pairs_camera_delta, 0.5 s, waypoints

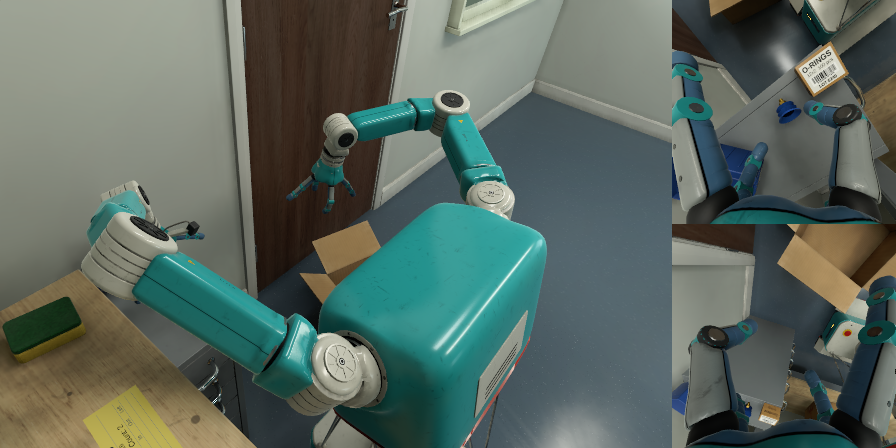R -43 -70 1279, -25 72 65, 34 69 -64, 77, tips 0 -45 123, 96 0 108, 0 45 123, -89 0 114. L -361 102 1043, 16 66 73, 83 31 -47, 60, tips 0 37 123, 96 0 108, 0 -37 123, -96 0 108. Camera 1545, 7 -74 -66

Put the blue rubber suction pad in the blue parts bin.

R: position x=+0 y=+0 z=+1 grip=+1 thumb thumb_x=+0 thumb_y=+0 thumb_z=+0 index index_x=+0 index_y=+0 index_z=+0 middle middle_x=+0 middle_y=+0 middle_z=+0 ring ring_x=-4 ring_y=+0 ring_z=-4 | L: position x=-13 y=+55 z=+42 rotation rx=+0.5 ry=+1.3 rz=+3.7 grip=-1 thumb thumb_x=+0 thumb_y=+0 thumb_z=+0 index index_x=+1 index_y=+0 index_z=+1 middle middle_x=+0 middle_y=+0 middle_z=+1 ring ring_x=-1 ring_y=+0 ring_z=+1
